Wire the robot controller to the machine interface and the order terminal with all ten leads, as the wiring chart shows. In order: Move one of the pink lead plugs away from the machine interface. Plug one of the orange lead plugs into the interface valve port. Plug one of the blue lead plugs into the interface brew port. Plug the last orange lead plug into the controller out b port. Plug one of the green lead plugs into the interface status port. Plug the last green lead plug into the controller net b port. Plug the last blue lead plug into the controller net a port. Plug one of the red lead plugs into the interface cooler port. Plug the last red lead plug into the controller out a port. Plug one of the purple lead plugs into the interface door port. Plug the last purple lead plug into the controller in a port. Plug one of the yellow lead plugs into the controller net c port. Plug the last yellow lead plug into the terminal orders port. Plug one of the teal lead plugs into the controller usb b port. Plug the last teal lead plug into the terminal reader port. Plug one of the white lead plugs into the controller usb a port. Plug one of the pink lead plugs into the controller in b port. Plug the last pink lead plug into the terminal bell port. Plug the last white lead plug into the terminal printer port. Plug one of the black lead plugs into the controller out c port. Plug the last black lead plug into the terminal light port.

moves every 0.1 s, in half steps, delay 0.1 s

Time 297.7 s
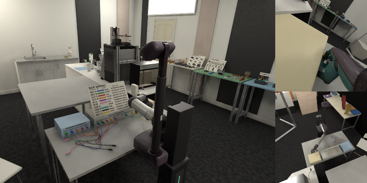C521 R535716700494598519580493560003t516533607i518557609m506545563r490543556l478542551e497649587

R483494514502504501500
R483494514
hold
Rt506524483l501500499
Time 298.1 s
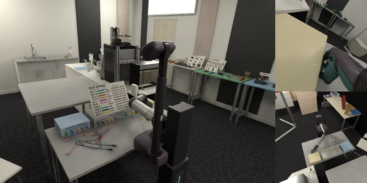C521 R535716700495598519582493557003t514533607i518557609m506545563r490543556l478542551e498650587

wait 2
R484492510500496500500
R485490509500494500500
hold
R484490510502494501500
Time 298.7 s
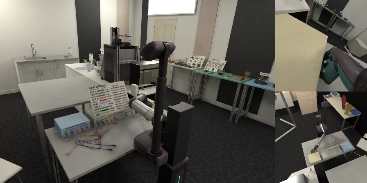C521 R535716700495598519581493558003t513534607i518557609m506545563r490543556l478542551e498649587

R482496511502494501500
R480502515502494501500
R479500517
R479496517
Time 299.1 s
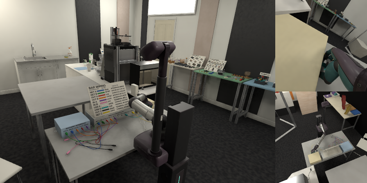C521 R535716701494598519580493559002t513534607i518557609m506545563r490543556l478542551e498649588

hold
hold
R495488496t506518489i505479486
R506478483t502506497i501492496
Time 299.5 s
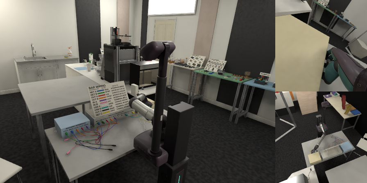C521 R534716701494598519580493560002t513534606i518557609m506545563r490543556l478542551e498649588

R515452463500492500500t500499500i500501500e467450476
R523428440500486500500t499497499i500502499e461414464
R530418412501474503500t498495499i500503498
R526432395500460504500t501494501i499507499m500499505r500498504l500498504
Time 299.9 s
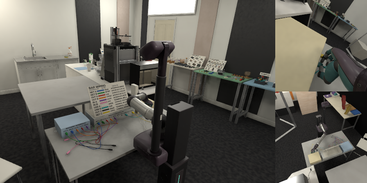C521 R536708695493598519576493564005t513532606i518559609m506545563r490543556l478542550e492635582

R519458397500452504500t503497500m500498507l500499503
R510478408501452503500i500503499m500499509r500498507l501498506
R502490419499452502500t502501499m500500506l500499503
R499494431499456502500t501501500m500501504e664370483
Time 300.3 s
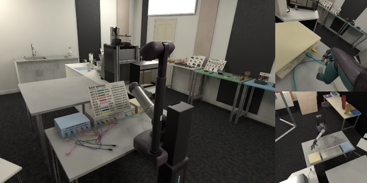C521 R539701678485597517556494582011t516528606i517566608m506543571r490541561l479540555e508601576

R496496441499460502500t501500500r500500502l500500502
R495496449499466502500r500500502
R495494454499468502500t501500500m500500501r500500502
R494494455499466502500r500500502l500500502
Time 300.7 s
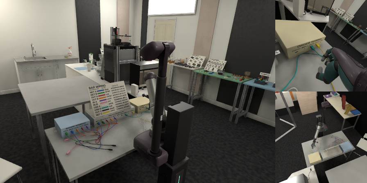C521 R539700667481597513536495593011t517529606i518566608m506544573r490540564l478539558e539586574

R494496446501458503500
R492496437500448504500
R492496426499440506500
R493500415499432506500l501500500
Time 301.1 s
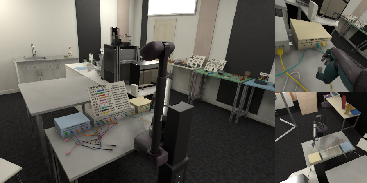C521 R538700657477597507510495599011t517529606i518566608m506544574r490540566l478539559e568586568

R494504409497428507500e627526455
R493506406497426507500e604528460
R491508405495426506500e576524469
R486508407495424506500e551520480
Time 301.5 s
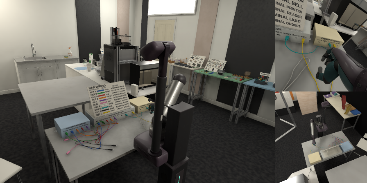C521 R537700641474597495467496594011t517529606i518566608m506544574r490540566l479539559e587589561

R484508411493424506500
R482512410494424504500
R483514408494426504500
R484514407492426503500
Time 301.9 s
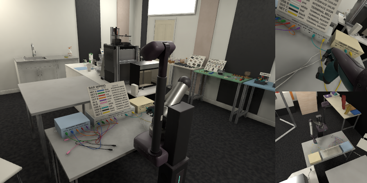C521 R535702625478596482428497570011t517529606i518566608m506544574r490540566l479539559e592592560

R486516407493426501500
R485522405491424500500
R485530405491424500500
R486536407492426498500
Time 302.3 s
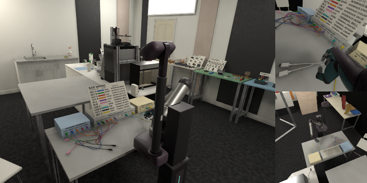C521 R533705609488595471405498531011t517529606i518566608m506544574r490540566l479539559e592595563

R484540415492430498500
R485540427492436498500
R489538442495446497500
R494532460496460498500
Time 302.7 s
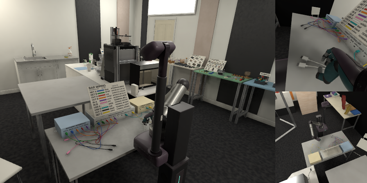C521 R531712594503594465401499489011t517529606i518566608m506544574r490540566l479539559e589600570

R497524472498474499500
R498512486498488499500
hold
R499500497
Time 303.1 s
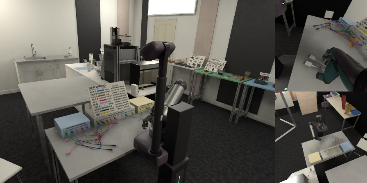C521 R531716590509593465403500474011t517529606i518566608m506544574r490540566l479539559e587602573

hold
hold
R505500489499502502500t499490501i499510500
R511502476497504501500t498489501i499512500
R517506464495508502500t498489501
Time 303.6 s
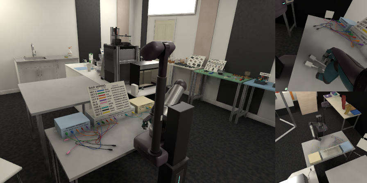C521 R531716589508593465403499475018t517524607i517570608m506544574r490540566l479539559e588602573

R521510455495512502500t499495500
R522512448495512502500
R523516447495512502500i499500499
R518524462495508502500
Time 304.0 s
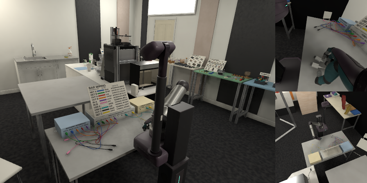C521 R535718581505592461402497481029t516517607i517577608m506544574r490540566l479539559e593602569

R511532476
R504530491
R500522496
R496512498
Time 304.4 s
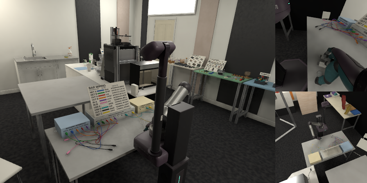C521 R537723577503591459401496484029t516517607i516577607m506544574r490540566l479539559e595606570

R494506499
R488504497
R482502496i499502502
R478502496
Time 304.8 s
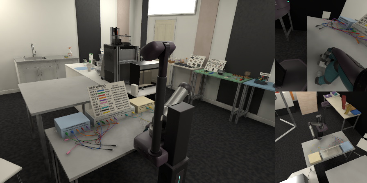C521 R536724577503591459401496484028t516517607i517575606m506544574r490540566l479539559e595606571

R475502497i499504503
R478502499
R483504499i499505503
Ri499506503
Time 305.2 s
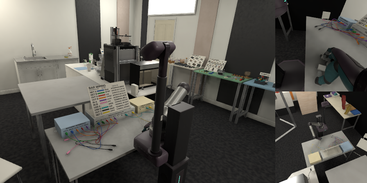C521 R532724577503591459401496484027t516517607i517575607m506544574r490540566l479539559e593607572

hold
Ri498506502
hold
hold
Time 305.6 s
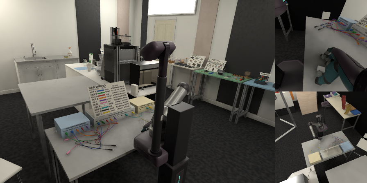C521 R531724577502591459401495484029t516517607i516577608m506544574r490540566l479539559e593607572

R498496499t501506499i500496500
R498488504i500495500
R500478513497496497500
R502470523495490496500i501495500
R503470532494486495500i501495500
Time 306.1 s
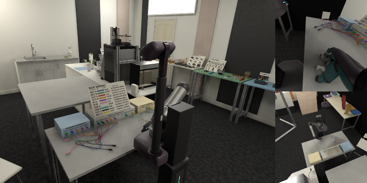C521 R532721578504591458402496483021t517522606i516573608m506544574r490540566l479539559e591605572

R503476537493484492500t500499500
R503486532493486492500t500504499i501494498m500500499r500500499l500500499
R502494523494488495500t501503500i500499500m499500500r499500500l500499500
Rt501506499i501494498m500500499r500500499l500500499
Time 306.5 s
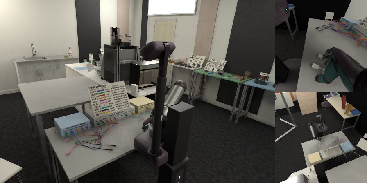C521 R532717584511589455403499474016t517524606i518567607m506544574r490540566l479539559e586605576

R501500503t500501501i499502501m500500501r500500501l500500501
hold
Rt500498501
hold
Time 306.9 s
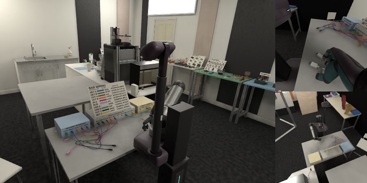C521 R532717585513588454404499472014t517527607i517567608m506544574r490540566l479539560e586605577

R502498496t501500500i500499500
R502498486500502500500t500504499i500496499m500500499r500500499l500500499
R505500474500504500500t500501500i500499500m500500499l501500500
R508508459502508501500t500505499i501496499m500500499l500500499
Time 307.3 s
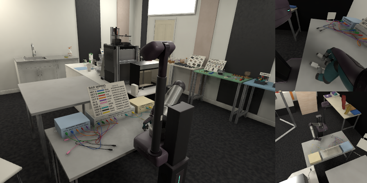C521 R533717584512588454404499473012t517528606i517566607m506544574r490540566l479539559e586605576

R510518454502508501500t500499500i500500501m500500501l500500501
R505530465m500500501
R501538483500502500500t500498500i500501500r500500501
R497536497
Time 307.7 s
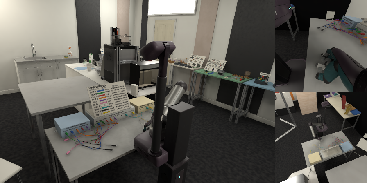C521 R534722578510588454403499477012t517528606i518566608m506544574r490540566l479539560e589606575

R500526500
R501514498l500500499
hold
hold
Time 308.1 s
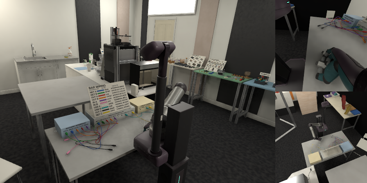C521 R534725578510588454403499477012t517528606i518566607m506544574r490540566l478539560e589609577

hold
hold
Rr500500499
Rt500504501i500495501
Ri500495500
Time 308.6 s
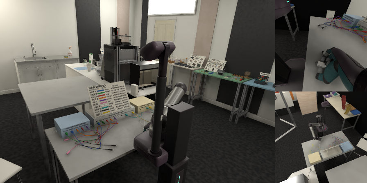C521 R534726578510588454403499477011t517528606i518565608m506544574r490540566l478539559e589609577

Rt500504500i500495500
R501500498t500503500i501495500
Ri501495500
Rt500498500i500499500
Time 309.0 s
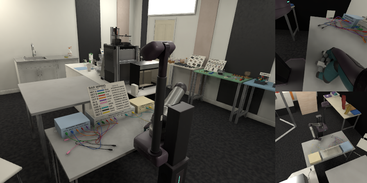C521 R534725578510588454403499477005t518532607i518559608m506544574r490540566l478539559e589609577

Rt500505497i501494496m500500499r500500499l501500499
Rt501512494i502488493m500500497r500500497l501500497
Rt501516493i503485492
Rt501513494i502487493m500500497r500500497
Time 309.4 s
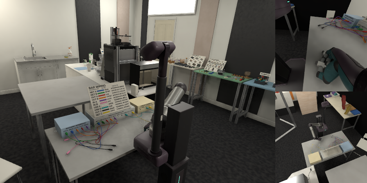C521 R534726578510588454403499477004t518532606i518559608m506544572r490540563l479539557e589609577

Rt501514493i503486492m500500497r500500497l501500498
Rt501515492i503485491m500500497l501501498
Rm500500497r500500497l500501498
R499496497m500500497r500500497l500500498
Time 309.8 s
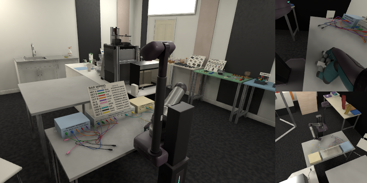C521 R534726578510588454403499477004t518533606i519559608m506544568r490540560l479540555e589609577

R499492497t501510495i501489494m500500497l500500498
R500484496t501506497i500492496m500500497r500501497l500501498
R500476496m500500497l500501498
R502472496
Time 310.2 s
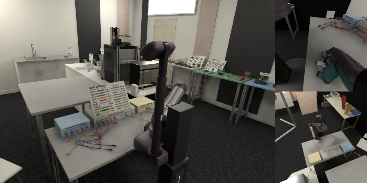C521 R534723578510588454403499477004t518533607i519559609m506544565r491541557l479541552e589607576

R502470496t500506497m500501498r499501499l500501499
R501476498
R501482498
R498490499r500502499
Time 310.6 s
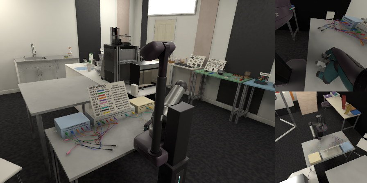C521 R534719577511588454403499477004t518533607i519559609m506545563r490542556l478542551e589603573

hold
hold
hold
R491492509495502497500
R478486523486506496500
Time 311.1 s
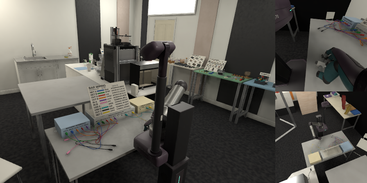C521 R534718578510588454403499477004t518533607i519559609m506545563r490543555l478542551e588603573

R462482544478516496500
R449480558475528497500
R441478570477544498500
R436478576480558500500
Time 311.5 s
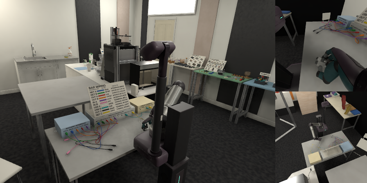C521 R527715585506581442401499488004t518533607i519559609m506545563r490543555l478542551e584607579

R433480577487566500500t500507496i501491495
R435482574490570502500t501509496i502489494
R438486566493572501500t500511495i502488493
R444488560495572502500t501512494i503487492
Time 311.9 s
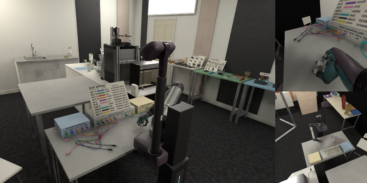C521 R514711599482576437404500528004t518533607i518559609m506545563r490543555l478542551e585608579

R447486553497572501500t501514493i503485491
R451484548500574500500t501514492i503485490
R453486544503574499500
R455490545503574499500
